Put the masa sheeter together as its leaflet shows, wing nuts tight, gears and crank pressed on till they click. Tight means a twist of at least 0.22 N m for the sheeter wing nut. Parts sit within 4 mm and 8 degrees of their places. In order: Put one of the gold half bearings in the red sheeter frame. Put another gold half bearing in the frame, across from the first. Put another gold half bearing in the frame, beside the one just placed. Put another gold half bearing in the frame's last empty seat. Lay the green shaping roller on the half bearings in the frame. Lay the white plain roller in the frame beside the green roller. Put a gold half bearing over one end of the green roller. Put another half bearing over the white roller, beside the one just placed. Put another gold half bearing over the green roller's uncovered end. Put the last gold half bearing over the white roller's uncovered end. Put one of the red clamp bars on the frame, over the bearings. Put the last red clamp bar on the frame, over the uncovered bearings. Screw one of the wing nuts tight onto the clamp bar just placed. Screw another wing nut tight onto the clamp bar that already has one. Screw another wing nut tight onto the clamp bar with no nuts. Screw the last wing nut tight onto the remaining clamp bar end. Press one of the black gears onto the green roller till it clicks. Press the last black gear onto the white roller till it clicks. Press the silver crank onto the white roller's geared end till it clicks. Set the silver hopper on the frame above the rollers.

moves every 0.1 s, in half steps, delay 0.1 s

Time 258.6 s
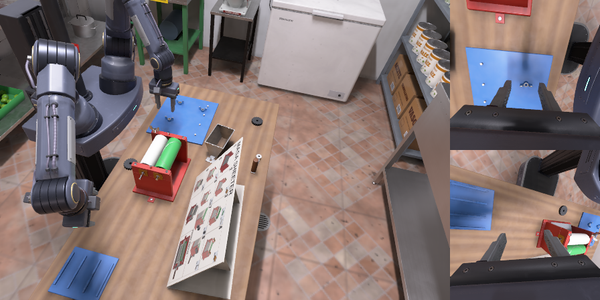C547 R425684359497591542494458590072e412598405 L458708497499600500403499523052e426582521

L504550550
L503556538500498498500
L501560521
L500558510
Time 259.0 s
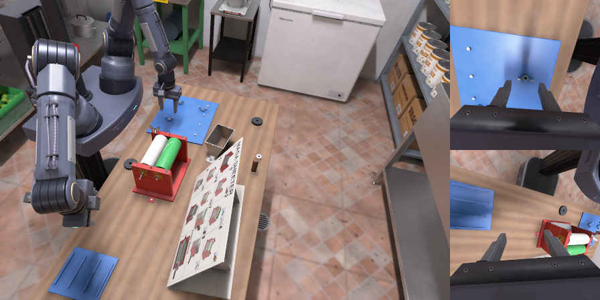C547 R425684359497591542494458590072e412598405 L459719506500600500402500520052e438588517

L499548504
L498534501
L498524501
L500512502
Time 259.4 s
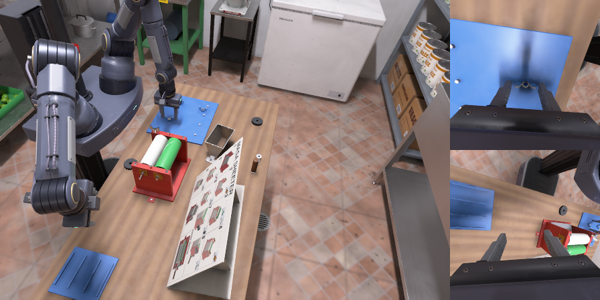C547 R425684359497591542494458590072e412598405 L458729507500600500402500520052e446594513

hold
hold
hold
L497498503500500500494
L497498503500500500476
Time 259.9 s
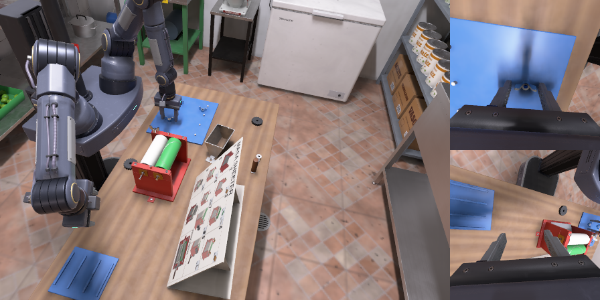C547 R425684359497591542494458590072e412598405 L458730507500600500402500520052e446594513

hold
hold
hold
hold
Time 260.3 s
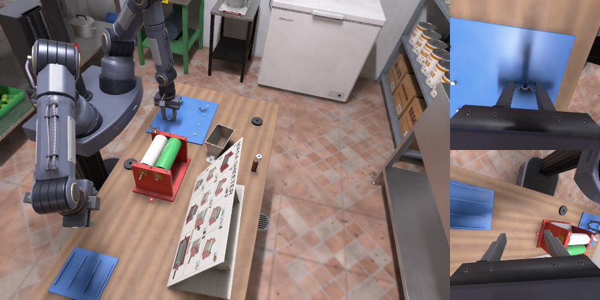C547 R425684359497591542494458590072e412598405 L458730507500600500402500520039e446594513

hold
L500488502
L500474502
L498460501
L498452501
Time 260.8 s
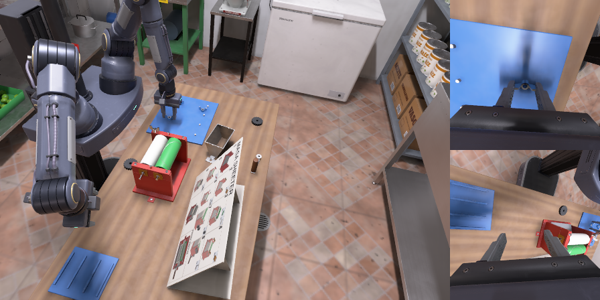C547 R425684359497591542494458590072e412598405 L458725507500600500402500520039e441590515

L500442502
L500436502
L498432501
L500432502e449470551
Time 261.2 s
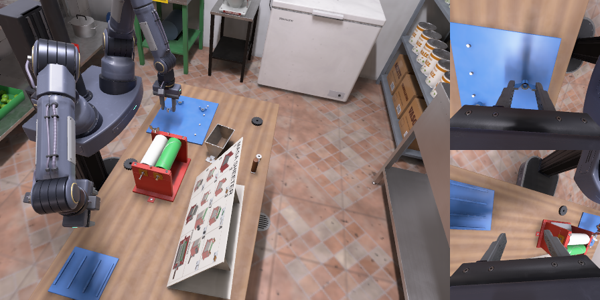C547 R425684359497591542494458590072e412598404 L458712507500600499402500520039e429582523

L501438496500498500500e458478546
L505444489500494500500
L510454474500486500500
L517464463500478500500
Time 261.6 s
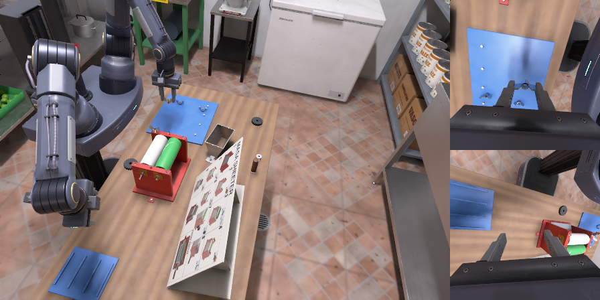C547 R425684359497591542494458590072e412598404 L460700504500600499401500515039e420578530

L519470453500472500500
L520474449500470500500
L520474449500472500500
L523474448500472500500
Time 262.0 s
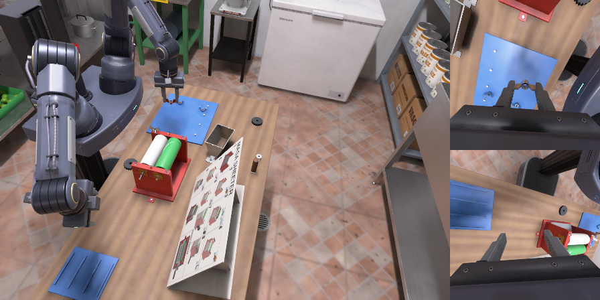C547 R425684359497591542494458590072e412598404 L464694493500600500400500494039e418579523

L522474450498472500500
L522474450498472500500
L520474449500472500500
L520476449500472500500
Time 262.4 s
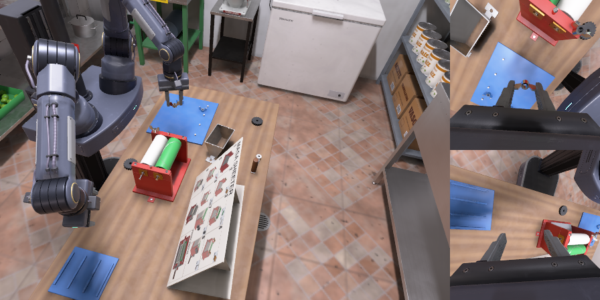C547 R425684359497591542494458590072e412598405 L469688481500600500404500473039e417582516

L523480446498470500500
L521486445498472500500
L520494443500474500500
L518500441500476500500
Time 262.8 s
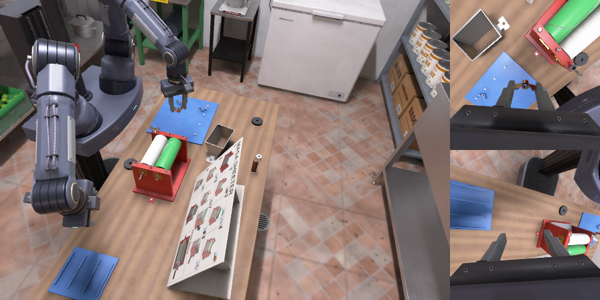C547 R425684359497591542494458590072e412598405 L474685469500600500412500453039e418586506

L519506439500476500500
L519508439498476500500
L517512438498476500500
L516514442498476500500
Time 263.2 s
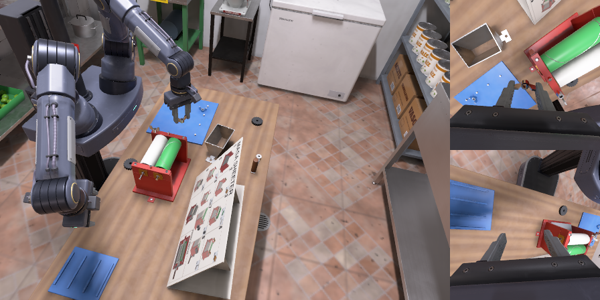C547 R425684359497591542494458590072e412598405 L479687455500600500421500438039e420594495

L511516453500482500500e506540456
L506516466500492500500e497536460
L499516477498496500500e495526470
L497514487
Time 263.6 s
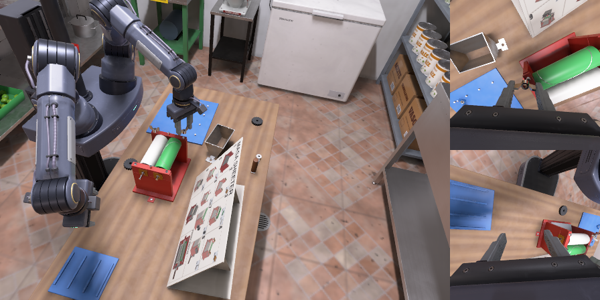C547 R425684359497591542494458590072e412598405 L481691447500600500427500431039e421601487

L497508497
L498502501
hold
hold
hold
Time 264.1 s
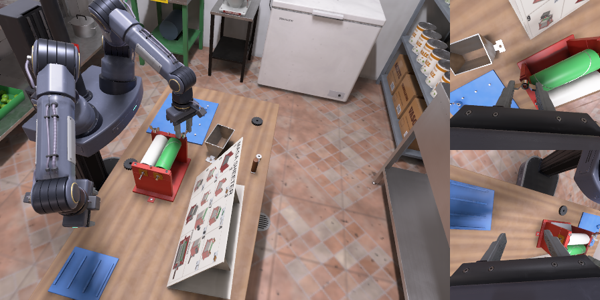C547 R425684359497591542494458590072e412598405 L480692446500600499428499431039e421602486

L497500503
L495502505
L495502503
hold
L497502503
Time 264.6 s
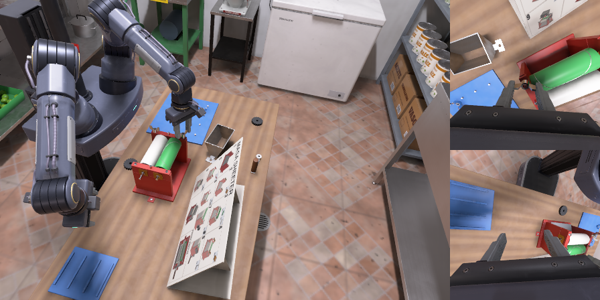C547 R425684359497591542494458590072e412598405 L480693446500600499427499431039e420602486

L499502504
L499502504
L499502504
L499504504
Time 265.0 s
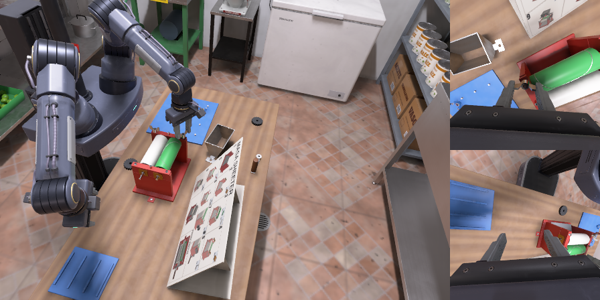C547 R425684359497591542494458590072e412598405 L480694446500600499427499431039e420602486

hold
L500502502
L500502502
L500498502
hold
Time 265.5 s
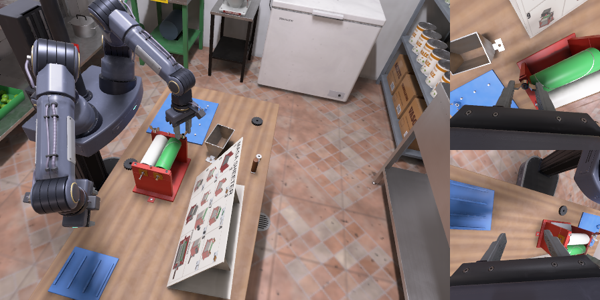C547 R425684359497591542494458590072e412598405 L480694446500600500427500431039e421602486

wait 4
L500498502500504500500
L500500502500520500500
L500500502500542500500
L500502502500566500500
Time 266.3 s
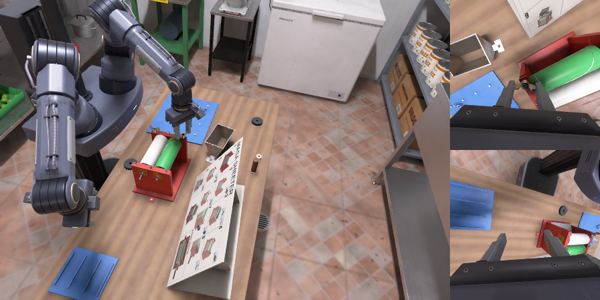C547 R425684359497591542494458590072e412598405 L480694446500600500421500439039e422601487

L500502502498586500500
L500502502498592500500
L500502502500594500500
L498502501500596500500
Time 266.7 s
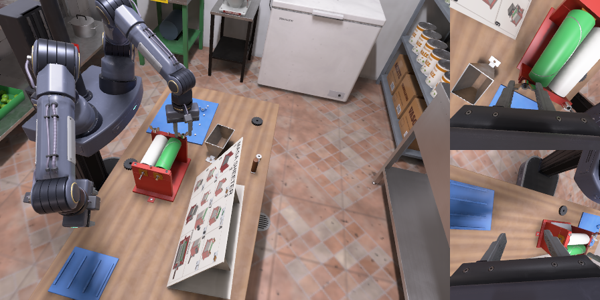C547 R425684359497591542494458590072e412598405 L480694446500600500400500496039e427599491

L498500501498596500500
L498500501498594500500
L498502501500594500500
L498502501500596500500
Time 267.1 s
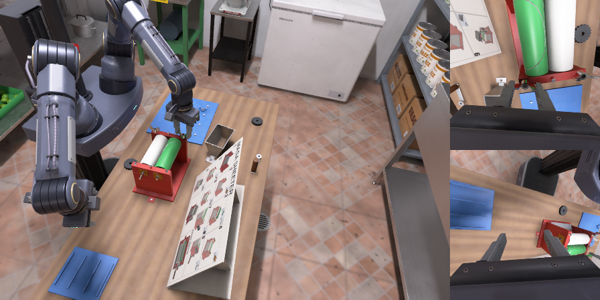C547 R425684359497591542494458590072e412598405 L480694446500600500422500563039e433597496

L498500501498594500500
L498500501498594500500
L497500503498594500500
L497502503498594500500
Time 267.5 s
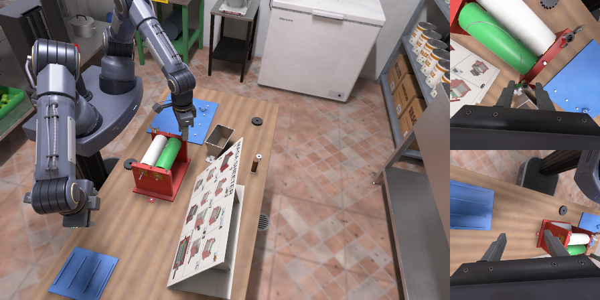C547 R425684359497591542494458590072e412598405 L480694446500600500482500598039e439597501

L495500503500592500500
L495500503500594500500
L497502503500594502500
L497502503500594502500
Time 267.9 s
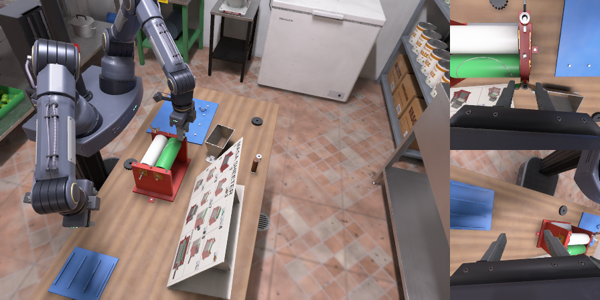C547 R425684359497591542494458590072e412598405 L480694446500600500549500587039e444597505

L497500505500594500500
L497500505500594500500
L497502505500592500500
L497502505500596500500
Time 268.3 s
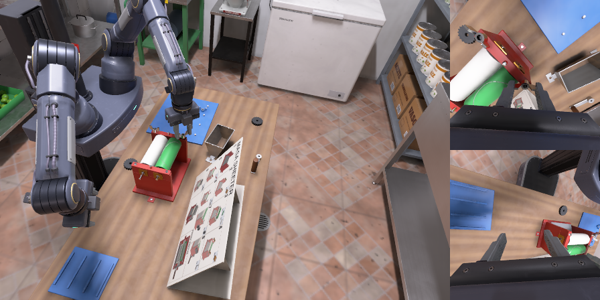C547 R425684359497591542494458590072e412598405 L480694446500600500594500535039e450599509

L497502505500594500500
L499500506500592500500
L499502506500594500500
L499502506500594500500
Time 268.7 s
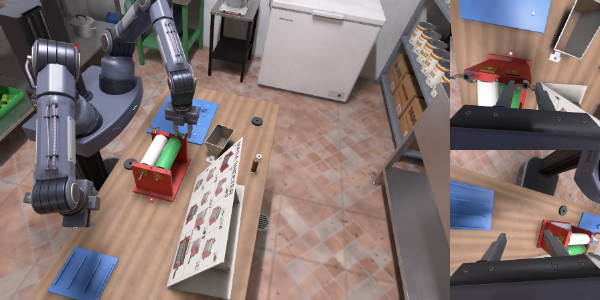C547 R425684359497591542494458590072e412598405 L480694446500600500594500466039e455601512

L499502506500594500500
L499502504500592500500
L499500504500596500500
L499502504500594500500
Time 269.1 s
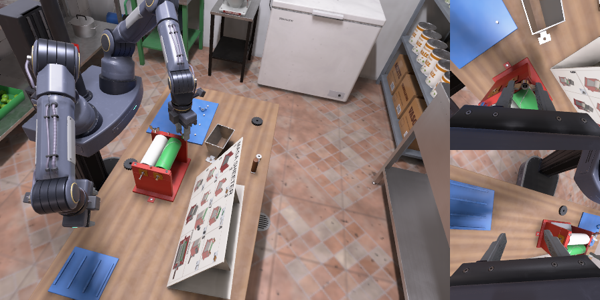C547 R425684359497591542494458590072e412598405 L480694446500600500549500413039e460604515

L499502504500594500500
L499500504498592500500
L499500504498592500500
L499502504500594500500
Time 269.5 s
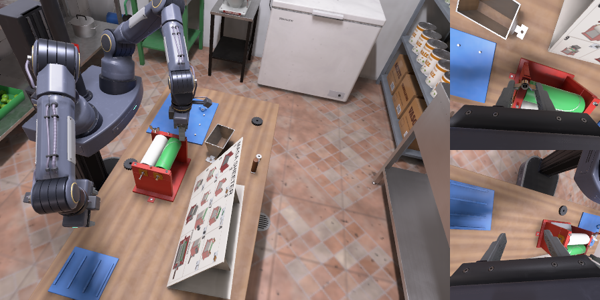C547 R425684359497591542494458590072e412598405 L480694446500600500481500402039e464607518

L500502502500586500500
L500500502498570500500
L500500502498544500500
L500500502500522500500
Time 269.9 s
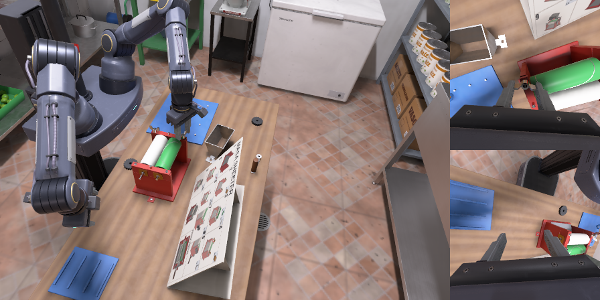C547 R425684359497591542494458590072e412598405 L480694446500600500431500428039e467610519

hold
hold
L500500502498498500515
L500500502498498500510
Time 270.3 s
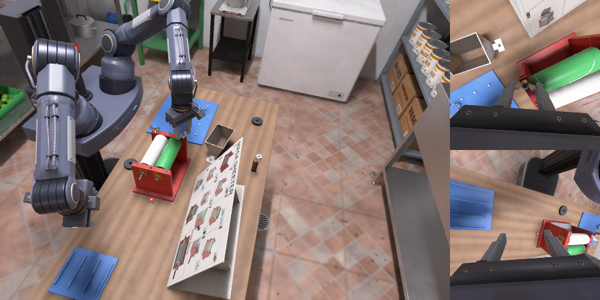C547 R425684359497591542494458590072e412598405 L480694446500600500427500432039e467610519

hold
L500500502500500500500
hold
hold
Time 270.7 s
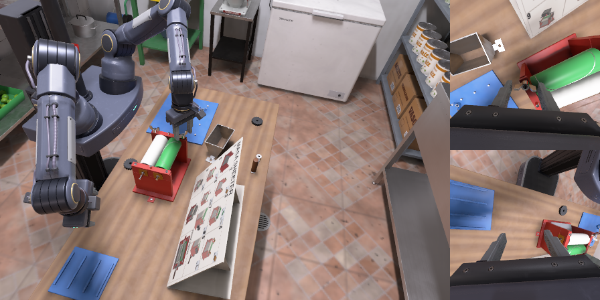C547 R425684359497591542494458590072e412598405 L480695446500600500427500431049e467610519

L498498501500498500500
L498498501500480500500
L498498501500458500500
L497498503500430500500
L499498504500408500500
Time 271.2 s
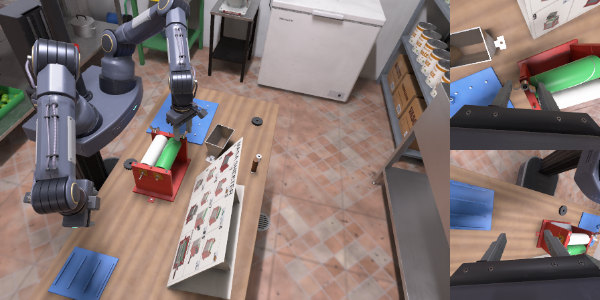C547 R425684359497591542494458590072e412598405 L480695446500600500444500417049e466609518

L499498504500396500500
L500498502500396500500
L500498502500394500500
L500498502500396500500
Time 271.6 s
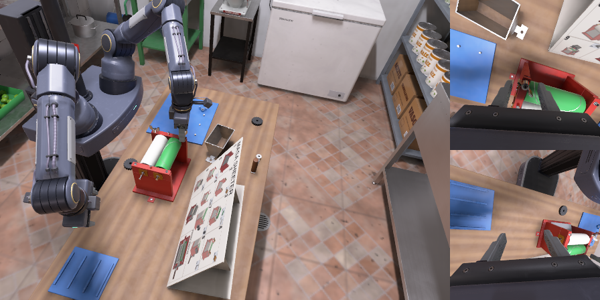C547 R425684359497591542494458590072e412598405 L480695446500600500517500402049e461605516

L497498503500396500500
L497498503500398500500
L499498504500398500500
L500498502500394500500
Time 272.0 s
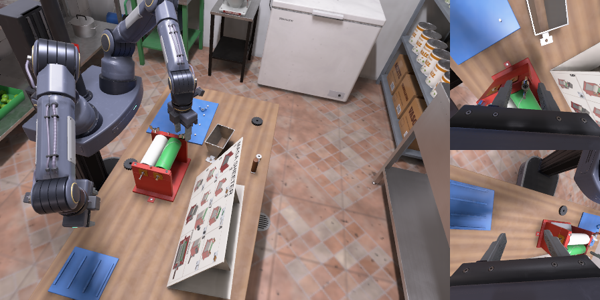C547 R425684359497591542494458590072e412598405 L480695446500600500582500442049e456601513

L500498502500396500500
L500498502500394500500
L500500502500394500500
L500500502500396500500
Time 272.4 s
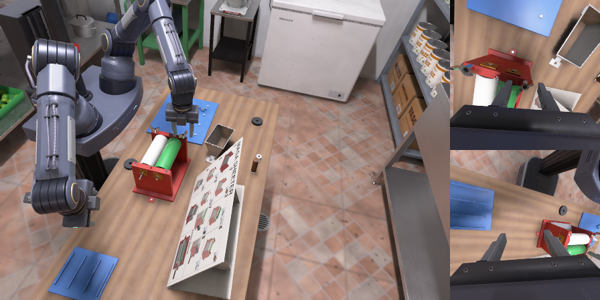C547 R425684359497591542494458590072e412598405 L480695446500600500599500517049e450599509

L497498503500394500500
L497498503500394500500
L498498501500396500500
L500498502500396500500
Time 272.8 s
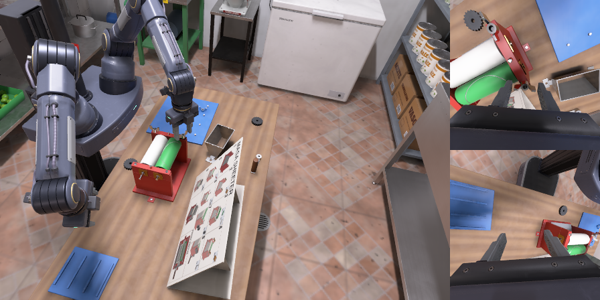C547 R425684359497591542494458590072e412598405 L480695446500600500558500581049e444597505

L500498502500394500500
L499498504500396500500
L499498504500398500500
L497500503500394500500
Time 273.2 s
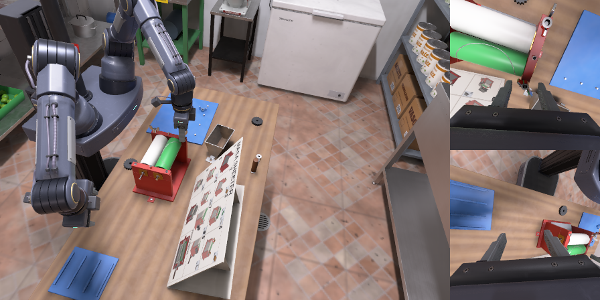C547 R425684359497591542494458590072e412598405 L480694446500600500483500599049e438597500

L498500501500394500500
L498498501500394500500
L500498502498396500500
L499498504498396500500
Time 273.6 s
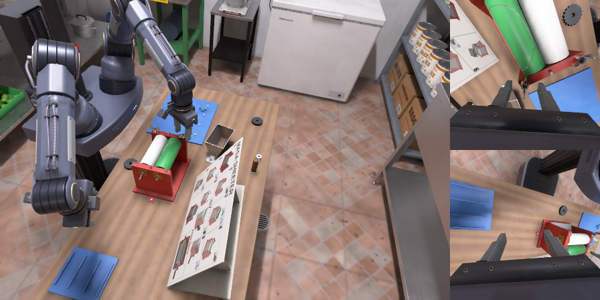C547 R425684359497591542494458590072e412598405 L480694446500600500419500558049e432598495

L499498504500394500500
L497500503500396500500
L498500501500398500500
L500498502500396500500
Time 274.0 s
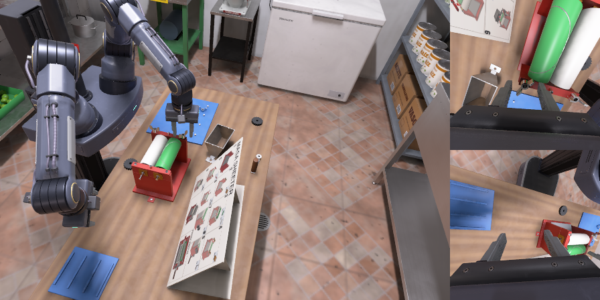C547 R425684359497591542494458590072e412598405 L480695446500600499401500483049e425599490

L500498502500416500500
L499498504500438500500
L497498503500464500500
hold
